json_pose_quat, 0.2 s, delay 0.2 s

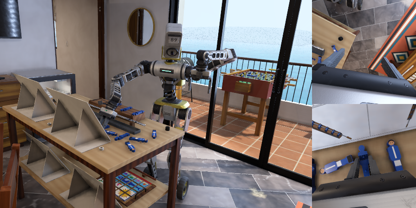R 678 -186 18, 55 -13 -82, -22 -98 1, 27. L 410 349 290, 0 0 -100, 0 100 0, 110. Base. Camera 1815 716 610, -87 -40 -29, -43 90 5
{"right": {"position": [0.678, -0.186, 0.018], "rotation": [0.036, 0.949, -0.105, 0.296], "gripper": 0.027}, "left": {"position": [0.410, 0.349, 0.290], "rotation": [0.000, -0.001, 1.000, 0.000], "gripper": 0.110}, "base": [0.000, 0.000, 0.000]}

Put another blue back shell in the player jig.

{"right": {"position": [0.661, -0.196, 0.054], "rotation": [0.011, 0.959, -0.021, 0.281], "gripper": 0.000}}
